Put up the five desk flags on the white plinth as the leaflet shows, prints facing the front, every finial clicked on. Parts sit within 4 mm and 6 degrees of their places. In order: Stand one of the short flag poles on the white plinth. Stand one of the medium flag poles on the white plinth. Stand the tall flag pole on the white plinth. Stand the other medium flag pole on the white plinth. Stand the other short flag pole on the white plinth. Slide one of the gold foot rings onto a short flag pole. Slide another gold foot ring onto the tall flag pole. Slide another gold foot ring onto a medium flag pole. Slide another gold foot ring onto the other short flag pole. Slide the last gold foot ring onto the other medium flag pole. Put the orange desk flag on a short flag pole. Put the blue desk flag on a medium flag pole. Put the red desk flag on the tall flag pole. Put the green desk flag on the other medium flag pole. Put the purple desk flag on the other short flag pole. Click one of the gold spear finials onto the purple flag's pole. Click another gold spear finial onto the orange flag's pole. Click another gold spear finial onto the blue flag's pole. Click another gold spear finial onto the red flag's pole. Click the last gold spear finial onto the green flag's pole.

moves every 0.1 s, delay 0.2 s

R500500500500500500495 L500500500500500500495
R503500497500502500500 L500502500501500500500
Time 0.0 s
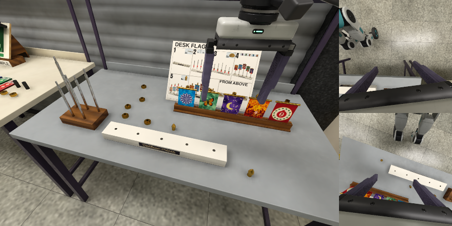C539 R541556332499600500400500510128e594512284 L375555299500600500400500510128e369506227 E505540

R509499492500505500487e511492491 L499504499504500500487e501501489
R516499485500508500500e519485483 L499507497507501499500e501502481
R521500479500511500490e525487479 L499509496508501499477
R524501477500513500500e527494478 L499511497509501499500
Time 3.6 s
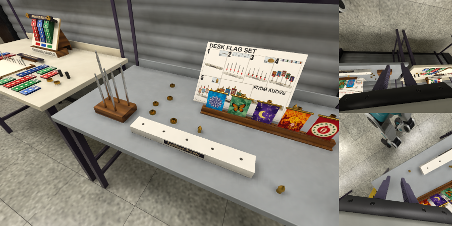C539 R597558278499600500458499591038e638525221 L373579292514571569402500519038e387535176 E505540

B500500575
B500500577
L499500500 B500500578
B500500578
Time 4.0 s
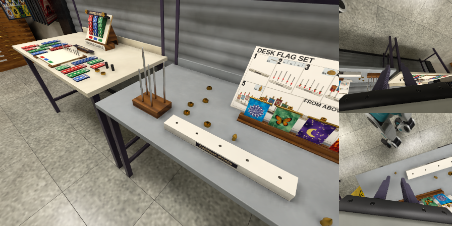C539 R597558278499600500458500591038e638525220 L373578292514571569402500519038e387535177 E505540

B500500576
B500500573
B500500569
B500500564
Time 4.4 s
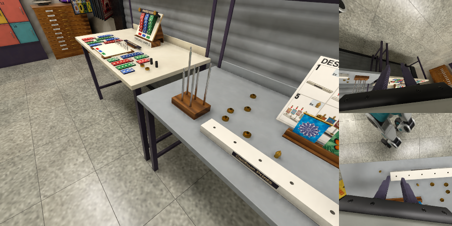C539 R597558278499600500458500591038e638525220 L373578292514571569402500519038e387535177 E505540

B500500558
B500500551
L501500501 B500500542
B500500533
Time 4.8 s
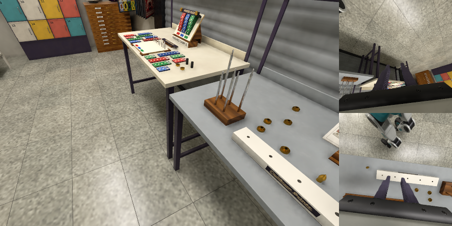C539 R597558278499600500458500591038e638525222 L373578292514571569402500519038e387535176 E505540

B500500524
B500500515
R501500499 L501501501 B501500506
B509500500
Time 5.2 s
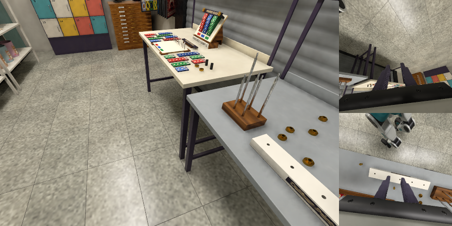C539 R597558278499600500458500591038e638525224 L373578292514571569402500519038e388535174 E505540

B522500499
L500500502 B536500500
B547500500
B555500499
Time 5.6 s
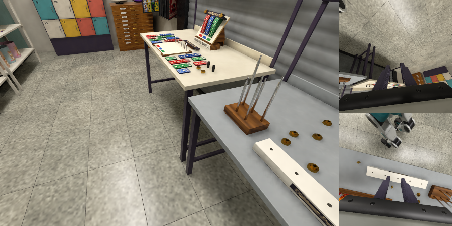C539 R597558278499600501458499591038e637525222 L373579292514571569402500519038e388535172 E505540

B558500499
B557500500
B551500500
B542500499
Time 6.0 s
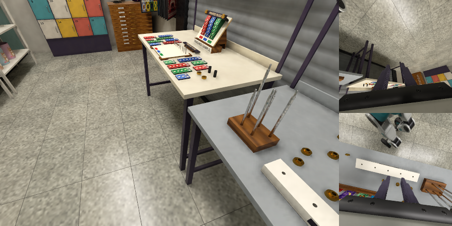C539 R597558278499600500458499591038e637525221 L373579292514571569402500519038e387535170 E505540

B531500499
B517500500
B505500499
B499500494
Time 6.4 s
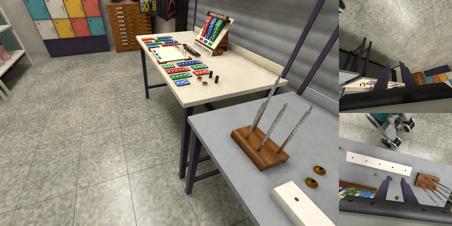C539 R597558278499600500458500591038e637525223 L373579292514571569402500519038e387534172 E505540

B498500487
B500500479
R500500500 B501500471
L500500501 B501500464
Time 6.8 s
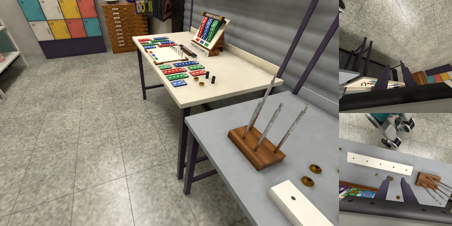C539 R597558278499600500458499591038e637525225 L373579292514571569402500519038e388535173 E505540

B500500458
B500500452
R501500499 L501500500 B500500446
B500500441
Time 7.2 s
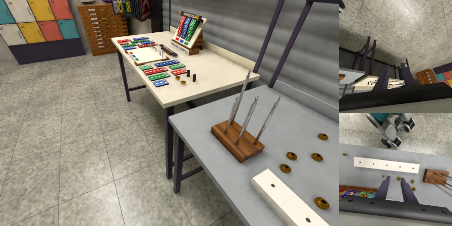C539 R597558278499600500458499591038e637525227 L373579292514571569402500519038e388535172 E505540

R500500500500501500500 B500500436
L500500500 B500500431
R500500500 L500500501 B500500428
B500500425
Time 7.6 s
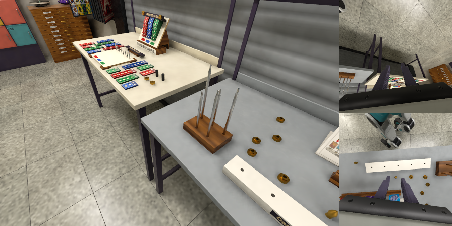C539 R597558277499600500459499591038e637525227 L373579292514571569402500519038e389534171 E505540

B500500422
B500500420
B500500419
B500500419
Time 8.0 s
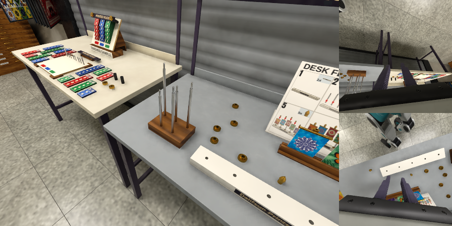C539 R597558277499600500459499591038e637525228 L373579293514571569402500519038e388534171 E505540

B500500419
B500500420
B500500422
B500500425
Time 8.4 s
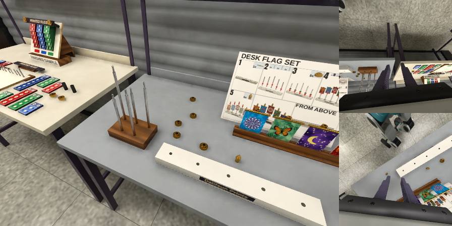C539 R597558277499600500459499591038e637525228 L373579293514571569402500519038e388534171 E505540

B500500427
B500500431
B500500435
B500500440
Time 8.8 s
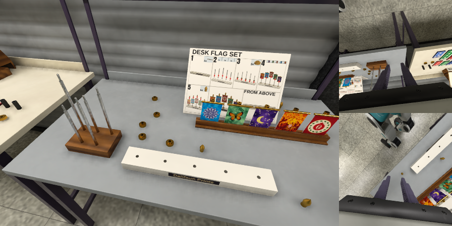C539 R597558277499600500459499591038e637525227 L373579293514571569402500519038e388534171 E505540

B500500445
L500500499 B500500451
B500500457
B500500464
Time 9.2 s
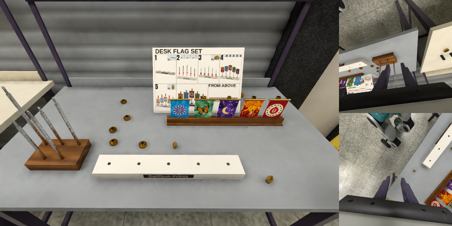C539 R597558277499600500459499591038e637525226 L373579293514571569402500519038e388534172 E505540

B500500471
R499500501 L499500500 B500500478
B500500485
L499500499 B500500493
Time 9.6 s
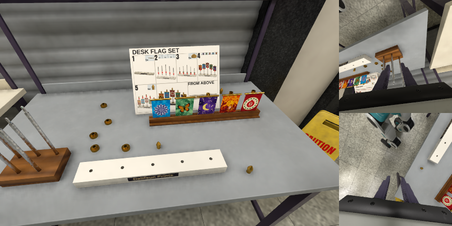C539 R597558277499600500459499591038e637525225 L373579292514571569402500519038e388534173 E505540

hold
hold
hold
hold
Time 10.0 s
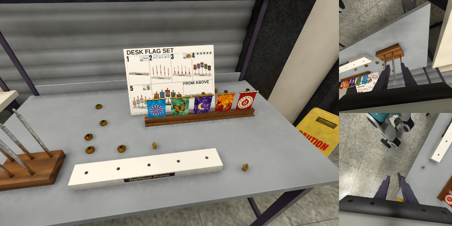C539 R597558278499600500459499591038e637525224 L373579292514571569402500519038e388535174 E505540

E510504
E534514
E560525
E574530
E565526
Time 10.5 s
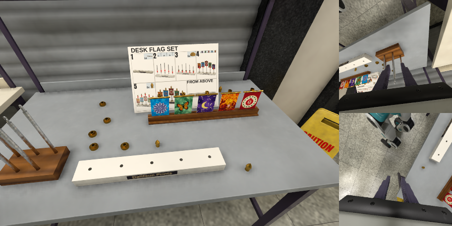C540 R599558273499600500463499593038e637525218 L376578298517571569403500523038e385534179 E508541

hold
hold
hold
hold
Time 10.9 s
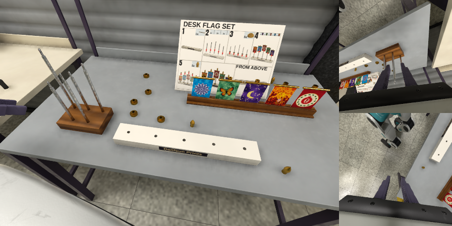C547 R607556246499600501490499600038e629522183 L400576331535571561413500549038e376532215 E524547

hold
hold
hold
L503505502
L505510505500501500503
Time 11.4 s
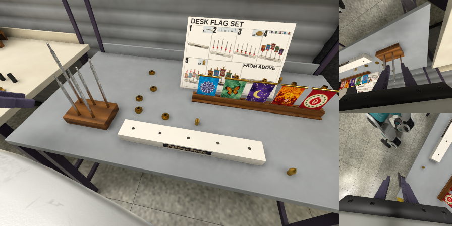C547 R608556244499600501492499600038e628522180 L402576334536571561414500551038e376532217 E525548

L508516507
L509521507500501500500
L510524507
L510525509500501500497
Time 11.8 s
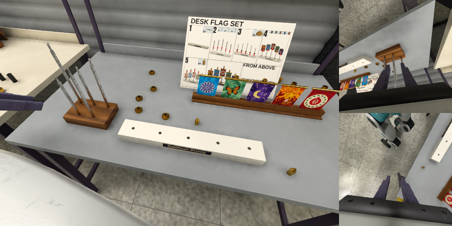C547 R608556244499600501492499600038e628522180 L405581336537571560415500552038e375532220 E525548

L511524512
L511521515
L511519517
L512517518500500500506
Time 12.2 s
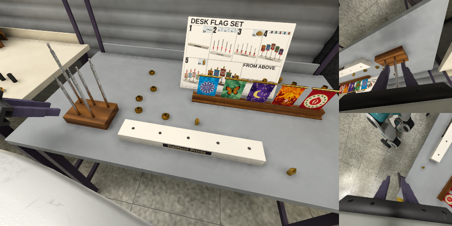C547 R608556244499600501492499600038e628522180 L409592341538571560415501553041e372533226 E525548

L511515517
L509512514
L505508510500500501500
L503504506
